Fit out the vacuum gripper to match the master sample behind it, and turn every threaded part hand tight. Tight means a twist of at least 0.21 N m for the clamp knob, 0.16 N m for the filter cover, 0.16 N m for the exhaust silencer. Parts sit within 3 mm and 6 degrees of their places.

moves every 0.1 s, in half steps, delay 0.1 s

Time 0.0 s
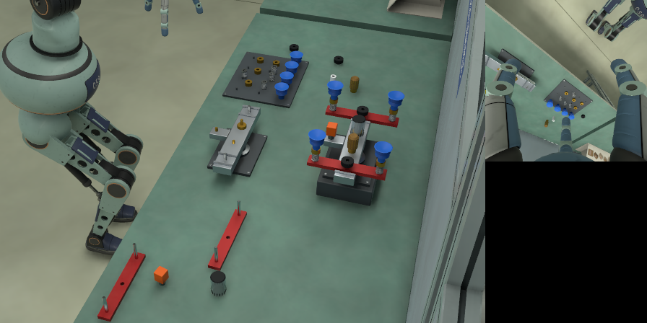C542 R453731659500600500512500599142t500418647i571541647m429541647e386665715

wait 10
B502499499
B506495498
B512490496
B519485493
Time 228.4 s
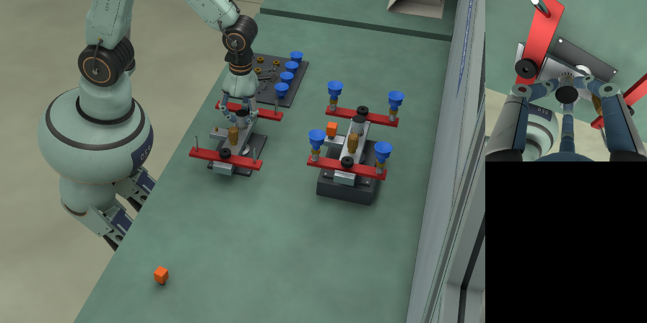C542 R499781613500600500465500406026t500479646i521509646m485513645e435663633

R504500497500528500500
R502498496500526500500i465491480m521476482
R502498496500518500500
Ri465494480m520473482
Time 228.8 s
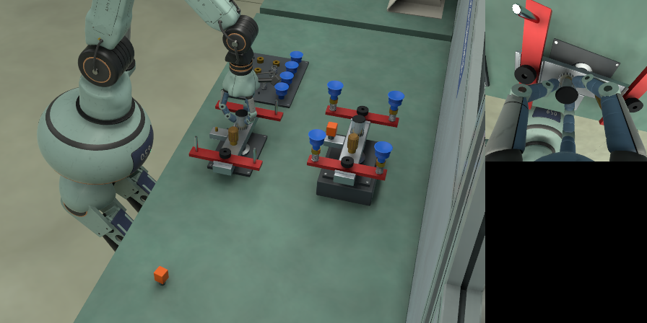C542 R500781612500600500449500414026t500479646i521506646m486516645e435663633

hold
Ri465496481m520472482
Rt500519491i472493486m519479486
Rt500507498i490498497m506493497
R499496497t500499500i501500500m499500500
R501488498t500497500i502502500m497501500
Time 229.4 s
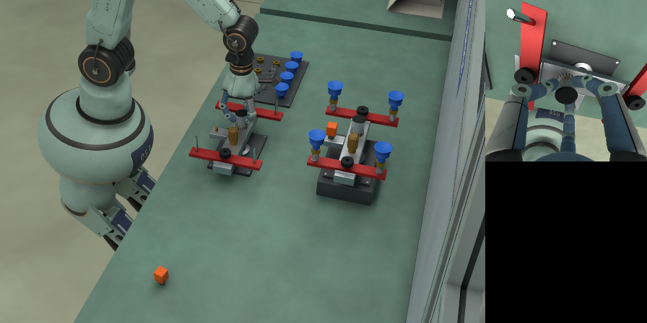C542 R500781612500600500447500415029t500478647i522506647m485517646e435663633

R501480498t500496499i504503499m496502499
R497464494t500492499i506508500m491501500
R492454485i505507501m490500501
R481456459t500495500i503506501m493498501
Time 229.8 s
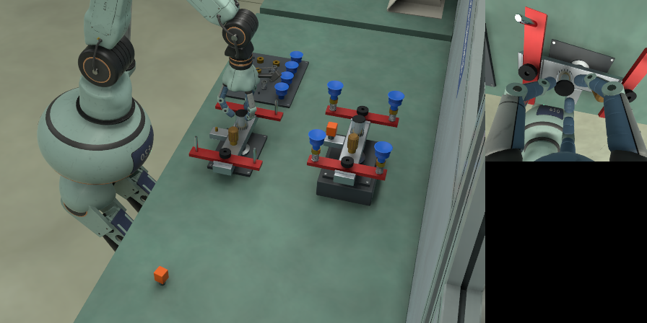C542 R499773611500600500447500415042t500470646i527512646m477518646e431662634

R470464428i500503500
R464478405
R457492392
R455502387i500501500
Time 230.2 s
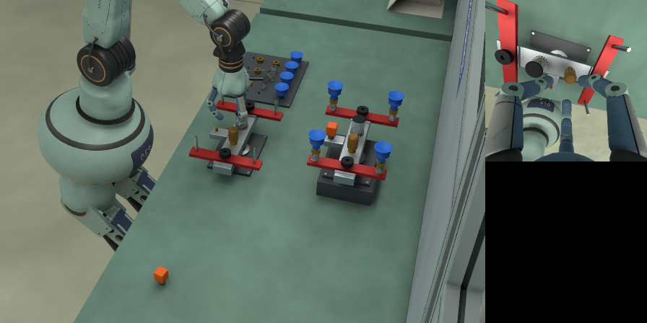C542 R492768591501600501447501415045t500469646i527515646m474516646e429661633

R454508386
R455512387
R456514385
R456516385497498501500t500501500
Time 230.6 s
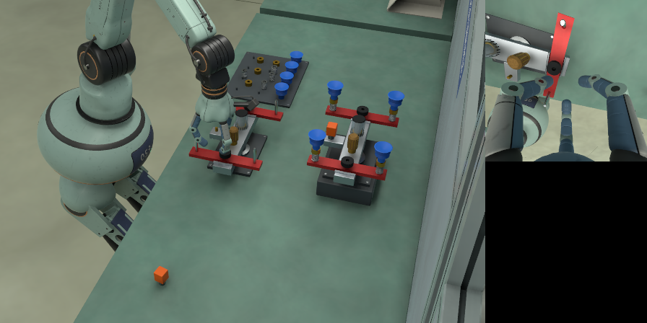C542 R482770566501600501447501415046t500468646i527515646m474516646e434664624

R455518387
R457522387
R459524388
R456524389
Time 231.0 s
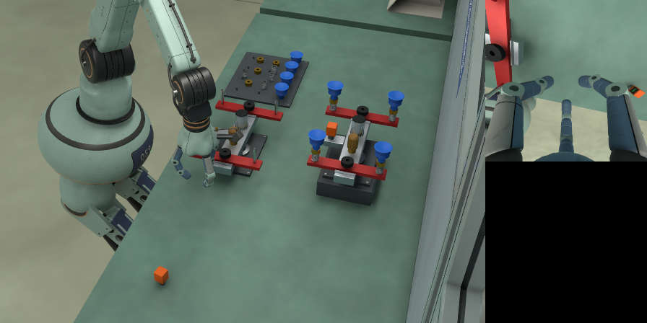C542 R473774541501600501447501415045t500469646i527515646m474516646e439670609

R455526388
R455530387
R457532387
R457532387
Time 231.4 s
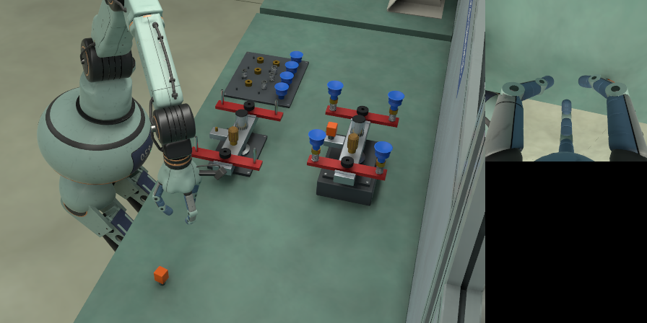C542 R464780516501600501447501415045t500469646i527515646m474516646e439680591

R457532392
R465528412
R474524432
R485520456
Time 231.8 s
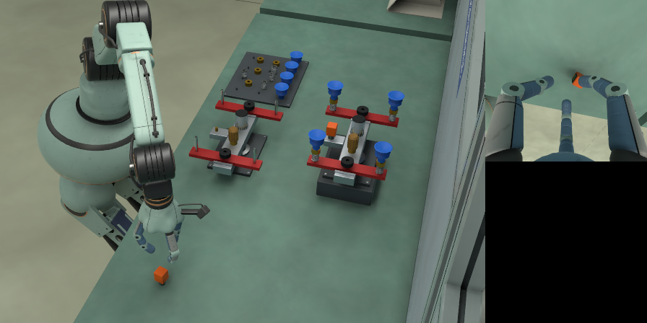C542 R456785496500600501447501415045t500469646i527515646m474516646e437692575

R492516473
R496508487
R498504495
R499502497
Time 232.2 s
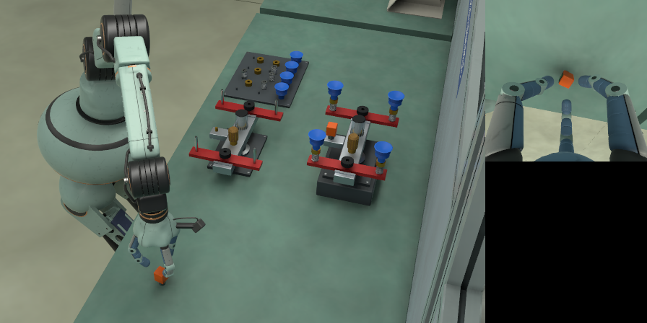C542 R455787492500600500447500415045t500469646i527515646m474516646e437695572

hold
hold
hold
R499512502500494500500
R497524501500492500500
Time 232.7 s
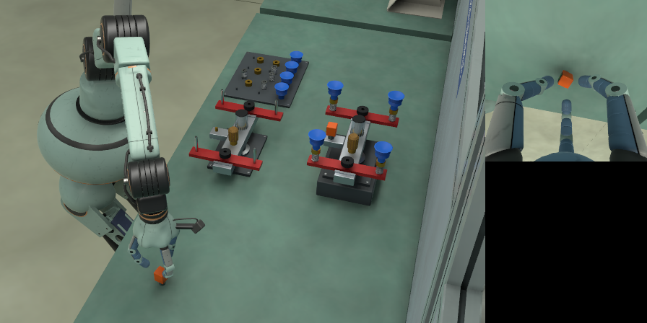C542 R455787492500600500447500415045t500469646i527515646m474516646e437695572

R497532501500494500500
R499532502
R500528500
R500524500
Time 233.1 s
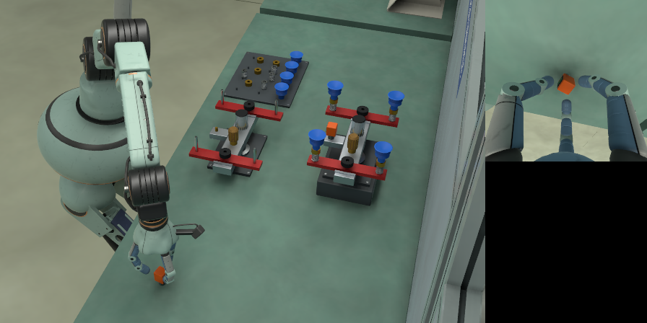C542 R454794492500600500451500413045t500469646i527515646m474516646e437698570

R500516500
R500506500
hold
R500500500
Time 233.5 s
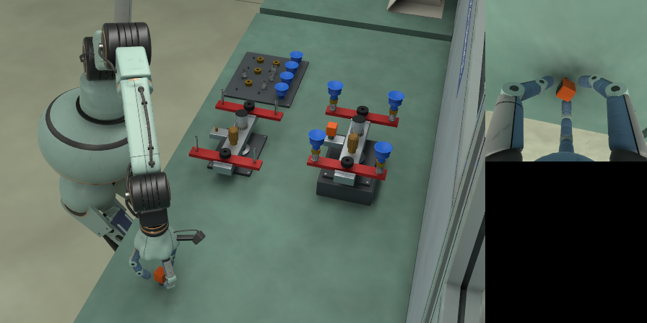C542 R454797492500600500451500413045t500469646i527515646m474516646e437699570

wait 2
R500502500t500504500i496498500m504497500
hold
R500502500t500504500i496498500
Rt500504500i496497500m504497500
Rt500504500i496497500m504497500
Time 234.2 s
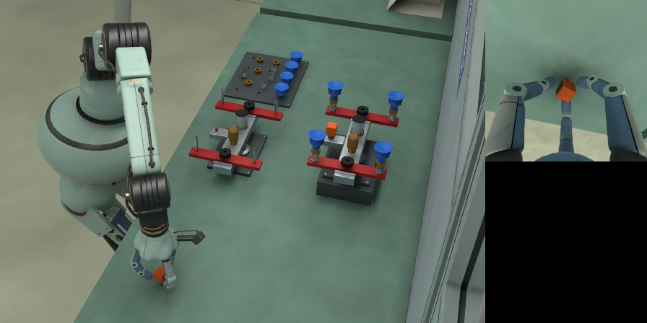C542 R454798492500600500451500413036t500474646i523513646m477513646e437699570

Rt500504500i496497500m504497500
Rt500504500i496498500m504498500
Rt500504500i496498500m504498500
Rt500504500i499500500m501500500
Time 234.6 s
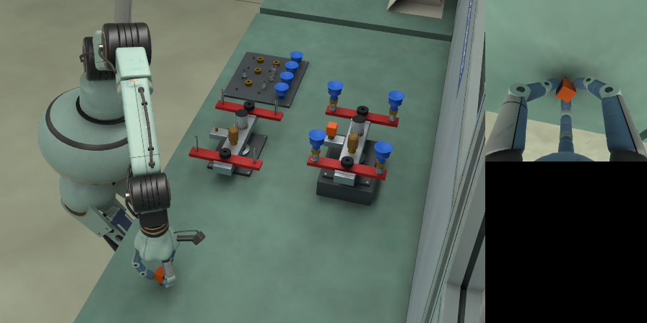C542 R454798492500600500451500413027t500479646i519511647m481511647e437699570

Rt500504501
R499502502t500502499i494497498m506497498
Rt500509495i484491492m516491492
Rt500517491i475485485m525485485
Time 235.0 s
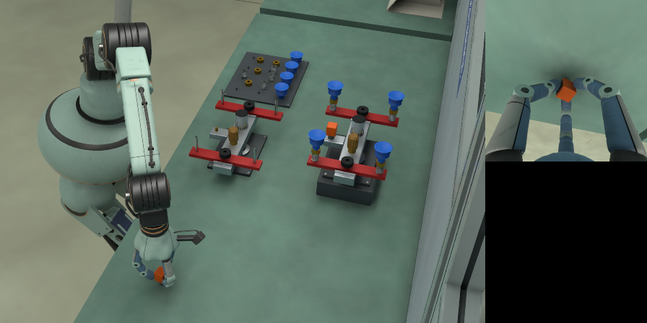C542 R454798493500600500451500413024t500481647i518510647m482511647e437699570

Rt500519489i473485482m527485482
R500494500
R501488503500498500500t500518490i473487483m526487483
R504480513500492500500
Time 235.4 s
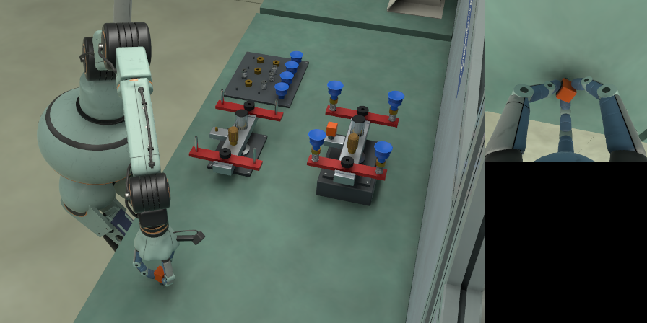C542 R454798493500600500451500413020t500483645i517508646m483509646e437699570

R508476529500486500500
R513468552500478500500
R520462574500472500500
R524456592500468500500
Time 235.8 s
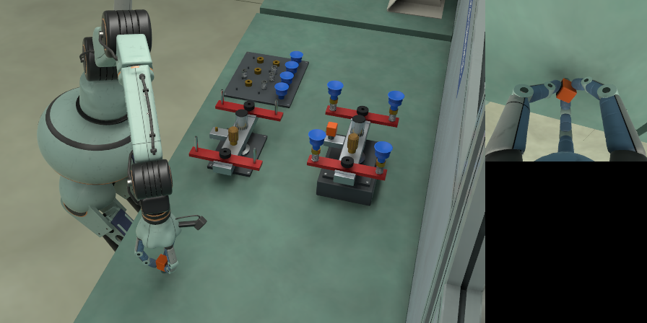C542 R456791501501600500464500407020t500483645i517509646m483509646e438688580

R526454602502464501500
R529456605502460501500
R529458608502454501500
R531460609502452501500
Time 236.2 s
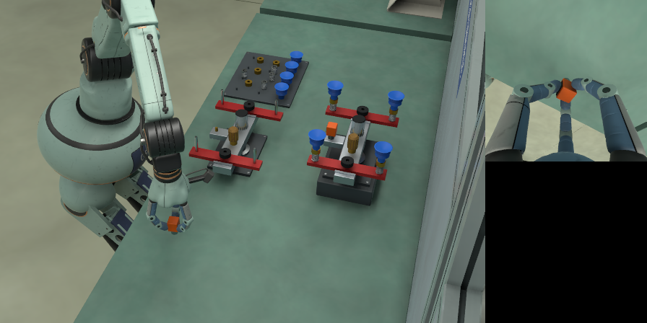C542 R462782524500600499492499400020t500483645i517509646m483509646e438674599

R531460609502452501500
R529462608503450499500
R529464608503448499500
R529466608502448501500t500517491i473488483m527488483
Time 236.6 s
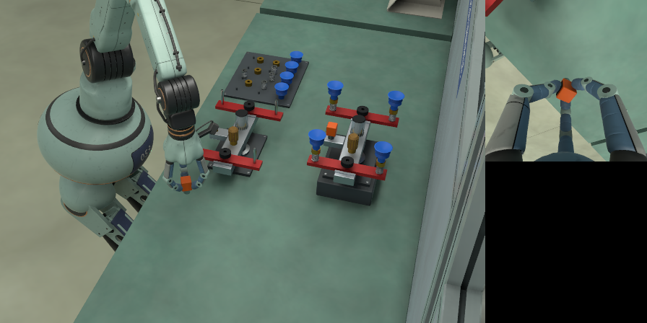C542 R467774545501600499525499403020t500483645i517509646m483509646e436667614

R530470611502448501500
R529476612502448501500
R528480611502450501500
R528484614504452500500
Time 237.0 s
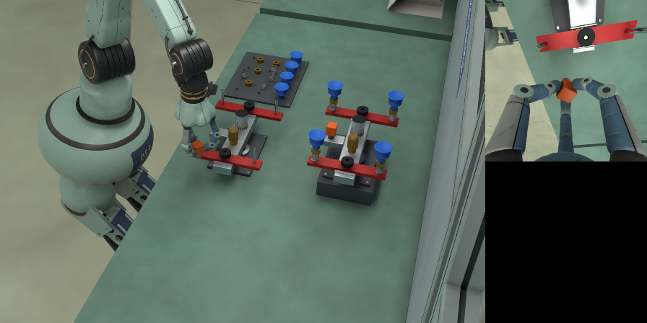C542 R473768569500600499560499420020t500483645i517509646m483509646e428661631

R529490612504454500500
R530504615503458499500
R530518611503462499500
R524534585503466499500
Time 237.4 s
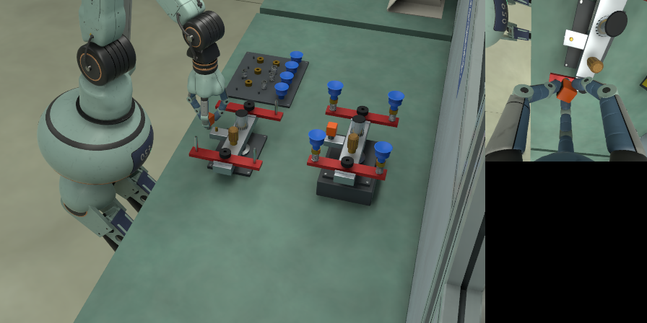C542 R480767598500600499586499449020t500484645i517509646m483509646e418659640

R514544555503472499500
R508540529503478499500
R503528511502486501500
R504518502502492501500
